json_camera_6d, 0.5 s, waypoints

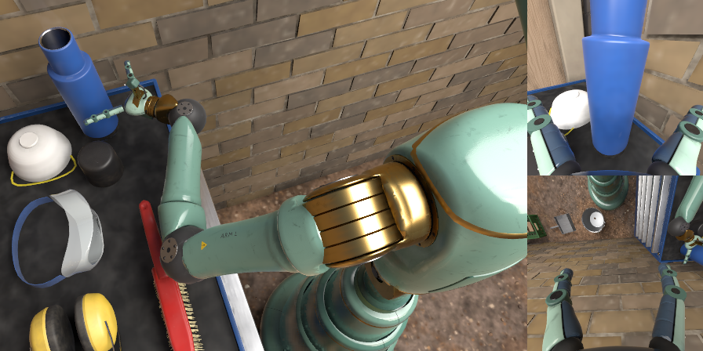R 96 -302 562, -3 46 89, -94 29 -19, 83, tips 0 -50 96, 0 49 97. L -298 -158 790, -94 -31 12, 34 -83 45, 83, tips 0 73 79, 0 -72 81. Camera 1741, 4 -46 -89
{"right": {"position": [0.096, -0.302, 0.562], "rotation": [0.349, 0.836, -0.423, -0.937, 0.294, -0.191], "gripper": 0.083, "thumb": [0.000, -0.050, 0.096], "index": [0.000, 0.049, 0.097]}, "left": {"position": [-0.298, -0.158, 0.790], "rotation": [0.037, -0.462, -0.886, 0.336, -0.829, 0.447], "gripper": 0.083, "thumb": [0.000, 0.073, 0.079], "index": [0.000, -0.072, 0.081]}}

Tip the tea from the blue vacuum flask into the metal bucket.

{"right": {"position": [0.097, -0.302, 0.562], "rotation": [0.349, 0.837, -0.422, -0.936, 0.294, -0.191], "gripper": 0.083, "thumb": [0.000, -0.049, 0.096], "index": [0.000, 0.049, 0.097]}, "left": {"position": [-0.332, -0.168, 0.797], "rotation": [0.036, -0.462, -0.886, 0.337, -0.829, 0.446], "gripper": 0.083, "thumb": [0.000, 0.073, 0.079], "index": [0.000, -0.073, 0.080]}}
